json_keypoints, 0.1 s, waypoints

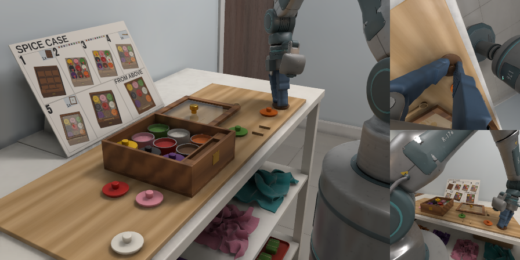R 460 -248 833, -22 14 -96, -82 51 26, 14. Base. Camera -175 806 1270, 63 -66 -41, -72 -69 0
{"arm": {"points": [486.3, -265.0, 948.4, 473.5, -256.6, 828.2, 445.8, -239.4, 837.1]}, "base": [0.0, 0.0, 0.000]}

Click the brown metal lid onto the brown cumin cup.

{"arm": {"points": [485.1, -259.3, 975.0, 470.2, -249.7, 855.5, 447.2, -235.4, 862.8]}, "base": [0.5, -0.6, 0.000]}
